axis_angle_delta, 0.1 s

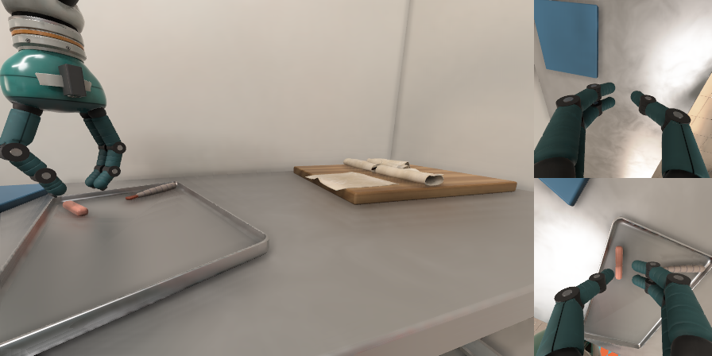R 515 126 896, 0 0 -100, 70 -72 0, 24, tips 0 -21 146, 12 20 147, -12 20 147. L 442 367 982, 17 1 -99, -98 -6 -17, 21, tips 0 20 145, 12 -19 147, -12 -19 146. Base. Head -18 12. Camera 183 -29 956, 93 -30 -21, -31 -95 0

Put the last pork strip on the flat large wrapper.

right position: -0.1 0.0 -0.2; rotation: 0.00 0.00 -1.00 1.2; gripper: 2.4; thumb: 0.0 -0.1 0.0; index: 0.0 -0.1 -0.1; middle: 0.0 0.0 0.0
left gripper: 2.1; thumb: 0.0 0.0 0.0; index: 0.0 0.0 0.0; middle: 0.0 0.0 0.0
base: 0.0 0.0 0.0
